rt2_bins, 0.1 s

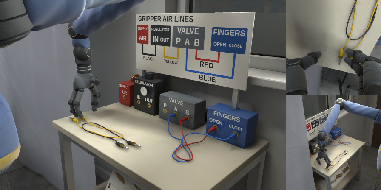R 711 71 35, 0 0 -100, -99 16 0, 72, tips 0 -48 177, 15 46 178, -15 47 178. Camera -191 -627 447, 87 40 -29, 42 -91 -1

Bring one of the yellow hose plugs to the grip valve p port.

0 128 128 125 128 128 128 136 128 128 128 128 128 128 128 128 128
